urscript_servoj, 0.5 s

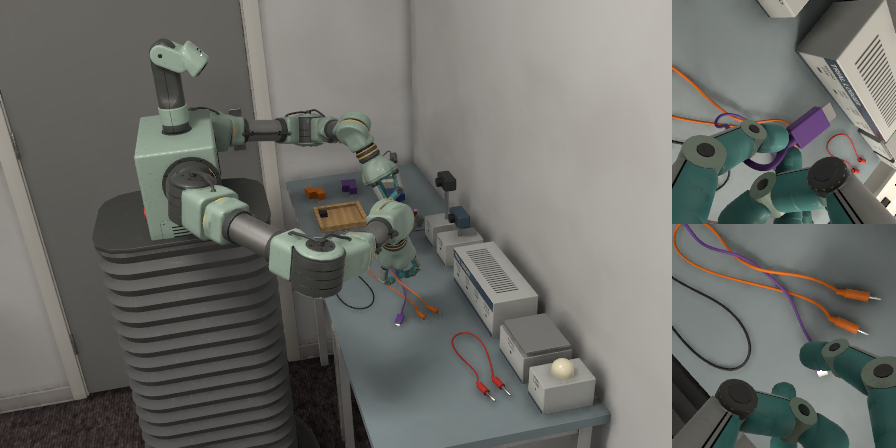R joints 81 59 -91 112 -104 64 -64, 484 -195 136, 16 49 -86, 14 -87 -47, 30, tips 0 28 102, 18 10 147, -18 10 147. L joints 73 26 -68 109 -148 98 34, 547 11 197, 38 -36 -85, 88 -14 45, 14, tips 0 -28 100, 9 -1 144, -8 -1 144. Torso joints 385. Base. Camera 123 -1620 1033, 14 88 -46, 98 -19 -7
servoj([1.4136, 1.0249, -1.5872, 1.9499, -1.8098, 1.1168, -1.1169]) # right
rq_move(201) # right
set_thumb([0.000, 0.028, 0.102]) # right
set_index([0.018, 0.010, 0.147]) # right
set_middle([-0.018, 0.010, 0.147]) # right
servoj([1.2772, 0.4524, -1.1953, 1.8971, -2.5832, 1.7068, 0.5892]) # left
rq_move(230) # left
set_thumb([0.000, -0.028, 0.100]) # left
set_index([0.009, -0.001, 0.144]) # left
set_middle([-0.008, -0.001, 0.144]) # left
set_torso([0.385])
set_base([0.000, 0.000, 0.0000])

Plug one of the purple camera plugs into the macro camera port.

servoj([1.4290, 1.1072, -1.5859, 1.9233, -1.7882, 1.1908, -0.8045]) # right
servoj([1.6713, 0.3054, -1.4901, 1.6186, -2.5366, 1.8712, 0.7237]) # left
rq_move(254) # left
set_index([-0.005, 0.002, 0.138]) # left
set_middle([0.004, 0.002, 0.137]) # left
set_base([0.000, 0.000, -0.0001])
